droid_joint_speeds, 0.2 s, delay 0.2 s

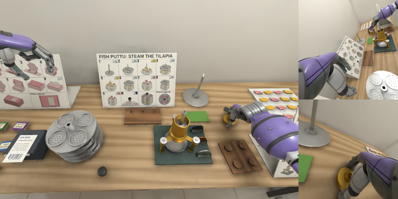R joints 31 43 -27 71 21 -50 47, 500 -433 16, 0 0 -100, 87 -50 0, 78, tips 15 1 124, 23 93 125, 6 93 125, -10 40 66. L joints 103 77 -83 92 113 -70 -37, 449 356 364, 0 0 -100, -64 77 0, 52, tips 15 -13 125, 24 -80 125, 6 -80 125, -10 -40 66. Torso joints 527. Base. Head 0 48. Camera 98 0 621, 67 0 -74, 0 -100 0

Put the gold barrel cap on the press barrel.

[0.00, 0.00, 0.00, 0.00, 0.00, 0.00, 0.00, 0.35, 0.001, 0.013, 0.000, 0.000, -0.019, 0.000, 0.000, -0.019, 0.000, 0.000, 0.000, 0.000, 0.00, 0.00, 0.00, 0.00, 0.00, 0.00, 0.00, 0.46, 0.000, 0.000, 0.000, 0.000, 0.000, 0.000, 0.000, 0.000, 0.000, 0.000, 0.000, 0.000, 0.000, 0.000, 0.000, 0.00, 0.00, 0.00]
